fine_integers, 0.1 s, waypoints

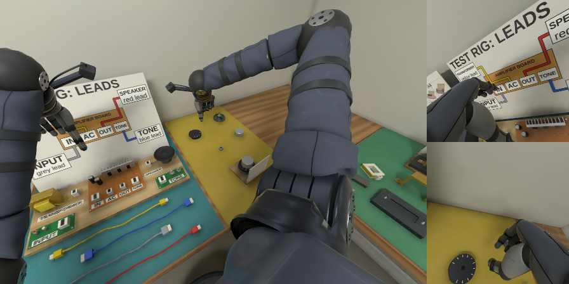R 510 -498 80, 0 -1 -100, 59 -81 0, 11, tips 15 28 124, 15 65 126, 7 44 74, -10 41 66, -22 39 60. L 604 -87 189, 0 0 -100, -100 0 0, 96, tips 15 12 123, 21 -106 124, 4 -106 125, -13 -107 122, -28 -104 102. Camera 102 -65 478, 45 -57 -68, -78 -62 0
50961,-49814,7960,29799,9779,-8,1105,1507,2846,12404,1509,6547,12556,660,4356,7355,-957,4051,6638,-2154,3878,5980,60411,-8735,18944,-22216,22204,17,9600,1503,1197,12309,2111,-10564,12424,399,-10618,12530,-1256,-10692,12153,-2816,-10435,10223

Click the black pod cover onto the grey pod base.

51167,-46873,6872,30029,9226,-42,1067,1505,2925,12403,1499,6530,12551,652,4299,7296,-958,4062,6641,-2145,3878,5985,60405,-8708,18920,-22222,22206,13,9600,1503,1197,12309,2111,-10564,12424,399,-10617,12530,-1256,-10692,12154,-2816,-10435,10223
